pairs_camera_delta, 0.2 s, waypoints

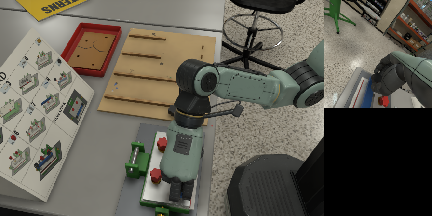R 55 179 707, 0 64 77, -30 73 -61, 31, tips 19 31 148, 31 80 150, 8 81 150, -13 52 67. Base. Camera 1705, 0 -64 -77

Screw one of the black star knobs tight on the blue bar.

position x=-1 y=-1 z=+1 grip=-14 thumb thumb_x=+1 thumb_y=+11 thumb_z=-2 index index_x=-1 index_y=-6 index_z=-1 middle middle_x=+1 middle_y=-3 middle_z=-1 ring ring_x=+0 ring_y=+0 ring_z=+0 | base forward=+0 left=+0 turn_left=+0.0
